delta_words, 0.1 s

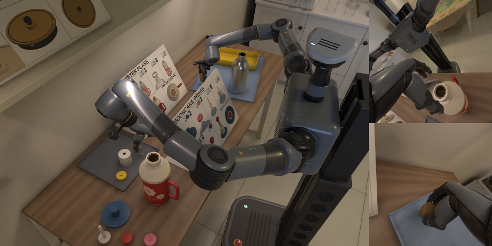R 108 985 1367, 0 100 0, -16 0 99, 31, tips 17 21 123, 26 70 125, 6 69 125, -14 42 57. L -110 757 635, 0 100 0, -99 0 -15, 85, tips 17 4 123, 28 -98 125, 6 -97 125, -13 -40 67. Base. Camera 1055, 0 71 71, 100 0 0

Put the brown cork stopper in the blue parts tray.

R down 19 tipaway 0 close 15t503522494i499487497m500490497r500500500 L right 0 close 1t500500500i500500500m500500500r500500500 B500500500
